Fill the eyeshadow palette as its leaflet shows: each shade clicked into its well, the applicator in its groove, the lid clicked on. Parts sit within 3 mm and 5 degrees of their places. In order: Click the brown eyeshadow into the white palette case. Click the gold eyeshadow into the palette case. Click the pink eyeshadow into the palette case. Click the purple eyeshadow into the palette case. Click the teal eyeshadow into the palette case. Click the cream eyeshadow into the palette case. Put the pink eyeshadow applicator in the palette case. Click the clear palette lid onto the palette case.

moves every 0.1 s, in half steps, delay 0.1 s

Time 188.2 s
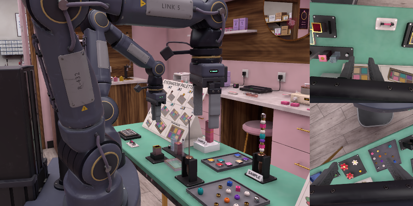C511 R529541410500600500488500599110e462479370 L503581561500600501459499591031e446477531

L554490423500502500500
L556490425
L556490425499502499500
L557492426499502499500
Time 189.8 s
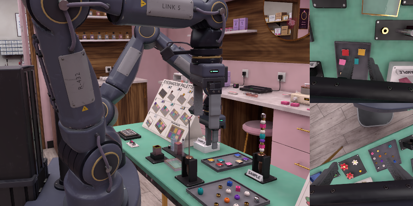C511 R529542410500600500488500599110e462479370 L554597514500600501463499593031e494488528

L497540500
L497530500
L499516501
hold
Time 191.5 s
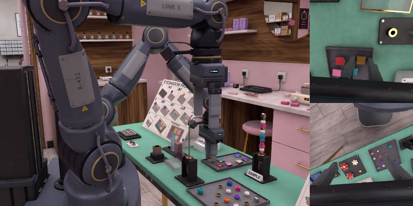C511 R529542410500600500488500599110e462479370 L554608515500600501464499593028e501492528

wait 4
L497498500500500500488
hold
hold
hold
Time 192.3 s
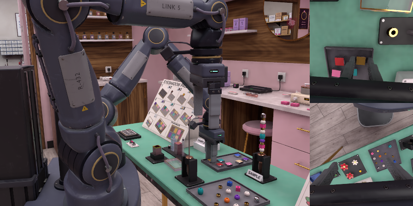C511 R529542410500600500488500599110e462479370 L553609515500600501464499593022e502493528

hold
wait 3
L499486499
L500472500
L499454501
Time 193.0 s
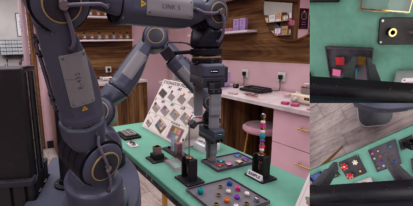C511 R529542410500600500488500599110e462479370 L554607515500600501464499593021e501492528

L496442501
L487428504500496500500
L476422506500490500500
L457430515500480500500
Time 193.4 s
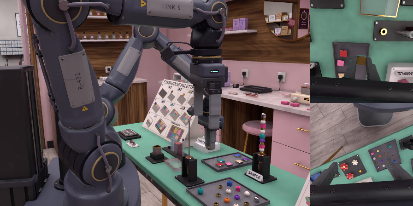C511 R529542410500600500488500599110e462479370 L552594515500600501462500592021e493487528

L439440526500470500500
L428454533499466501500
L425466539499468501500
L423474546501468501500
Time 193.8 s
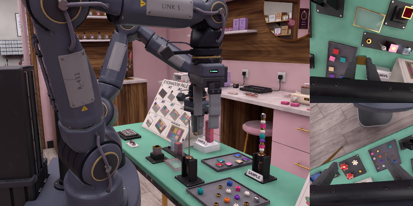C511 R529542410500600500488500599110e462479370 L539582521501600500443500582021e477480530

L425480552501466501500
L428486558500468500500
L429492562500468500500
L433498566500466500500
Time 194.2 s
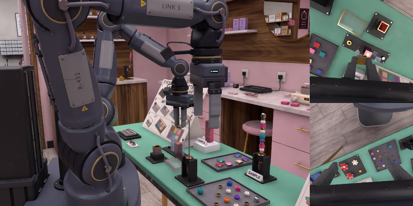C511 R529542410500600500488500599110e462479370 L524578533501600500425500566021e459477532

L437500571500466500500
L441502572500466500500
L446502571501468501500
L448504574501468501500
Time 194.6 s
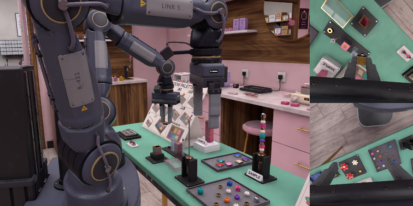C511 R529541410500600500488500599110e462479370 L511579548501600500410501545021e448477532

L447506575500468500500
L446506577500466500500
L446504577501466501500
L444506575501468501500
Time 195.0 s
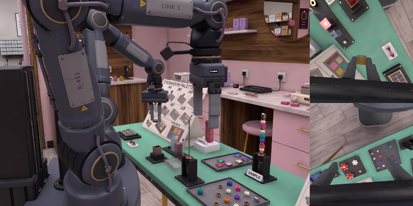C511 R529541410500600500488500599110e462479370 L500580565500600500402500521021e444477531

L444508575500468500500
L444508575500466500500
L447506573503468500500
L446506574503466500500
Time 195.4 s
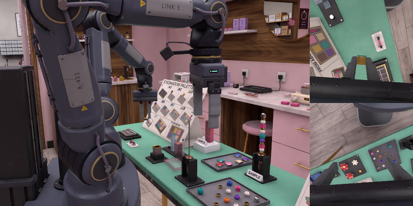C511 R529541410500600500488500599110e462479370 L488582581500600500400500496021e448477532

L446508571500468500500
L444508570500468500500
L443508571500466500500
L447514573501466501500
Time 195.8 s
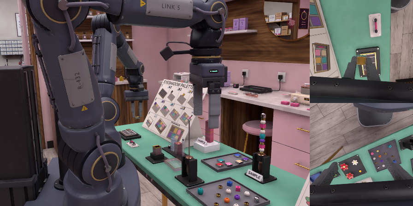C511 R529541410500600500488500599110e462479370 L476584597500600500404500472021e455479536

L454526569501470501500
L465546554501480499500
L476560533501492499500
L487560515
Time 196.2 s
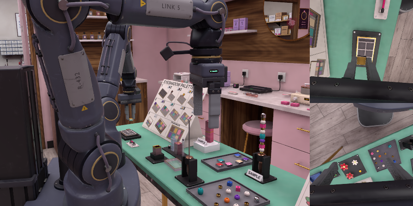C511 R529541410500600500488500599110e462479370 L468591610500600500411500455021e465485546

L497552503
L500538497
L499528496
L497512497
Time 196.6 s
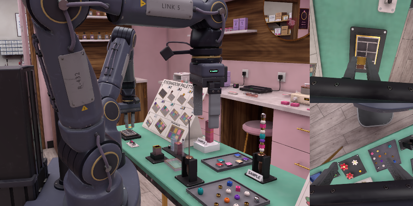C511 R529541410500600500488500599110e462479370 L467602611500600500411500455021e470490553

hold
hold
L500498497
hold
hold
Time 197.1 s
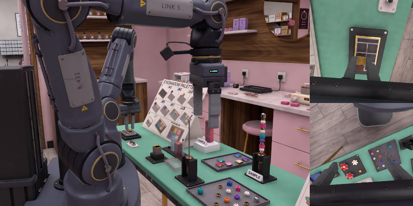C511 R529541410500600500488500599110e462479370 L467603611500600500411500455021e470491554

L500498497
hold
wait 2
L499500499
L501502499
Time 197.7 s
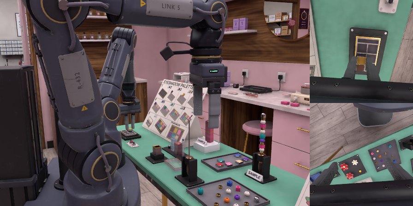C511 R529541410500600500488500599110e462479370 L467603611500600500411500455021e470491553

L501504499
hold
L499502499
hold
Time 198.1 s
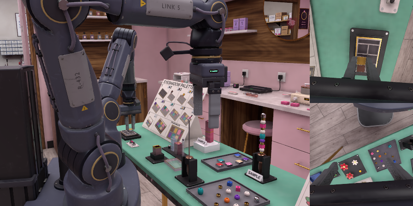C511 R529541410500600500488500599110e462479370 L468604611500600500411500455021e470492554

L499502499
hold
L499500499
L499500499
L499502499
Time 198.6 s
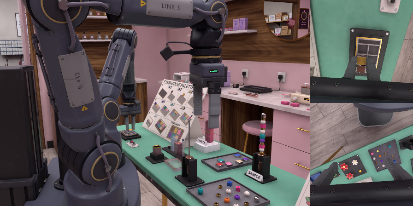C511 R529541410500600500488500599110e462479370 L468605611500600500411500455021e471492554

hold
L500502497
hold
L500502497
L500504497
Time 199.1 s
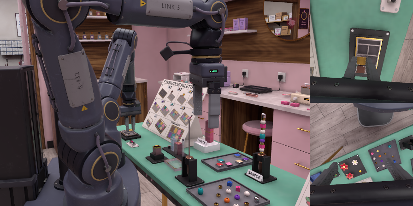C511 R529541410500600500488500599110e462479370 L468605611500600500411500455021e471492555

hold
L499498499
hold
hold
L500498497
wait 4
L500500497
hold
L499502499
hold
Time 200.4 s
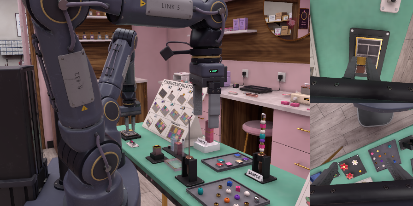C511 R529541410500600500488500599110e462479370 L467605611500600500411500455021e471492555

L500502497
hold
L499502499
hold
L500502497
L500502497
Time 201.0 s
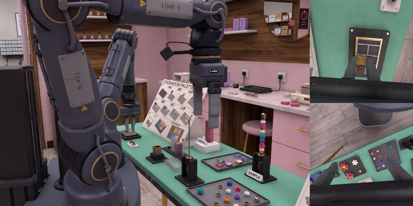C511 R529541410500600500488500599110e462479370 L467606611500600500411500455021e471492555

L500504497
L500506497
hold
L500508497
hold
hold
L499504496
L499500496
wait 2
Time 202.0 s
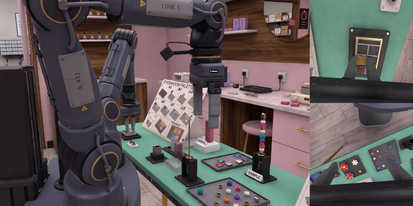C511 R529541411500600500488500599110e462479370 L467606611500600500411500455021e471492555

L499500496500500500515
L499500496500500500507
hold
hold
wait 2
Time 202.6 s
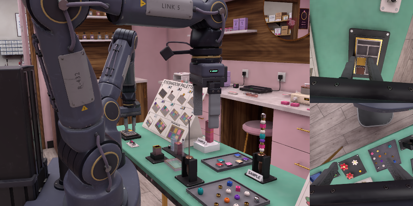C511 R529541410500600500488500599110e462479370 L467606611500600500411500455028e471492555

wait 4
L497498500
hold
hold
hold
L499486499
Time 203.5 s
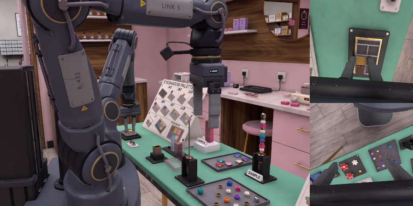C511 R529541410500600500488500599110e462479370 L467606611500600500411500455028e471492555

L499470499
L499452499
L502440493
L512432478500504500500
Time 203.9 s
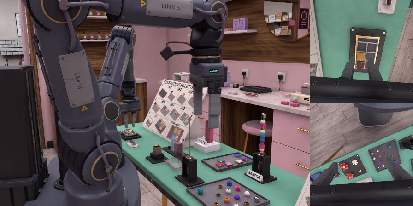C511 R529541411500600500488500599110e462479370 L467599611500600501411500455028e469490552

L523432463500508500500
L538444444500518500500
L546462431500528500500
L550478424499532501500
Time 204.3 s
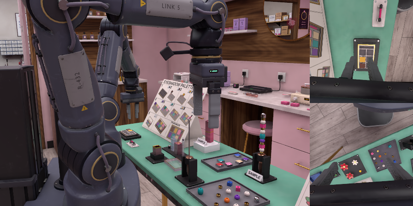C511 R529541410500600500488500599110e462479370 L474586602500600501407500464028e462482541

L552486423499532501500
L555488420499534499500
L553488422499534499500
L553490422500534500500
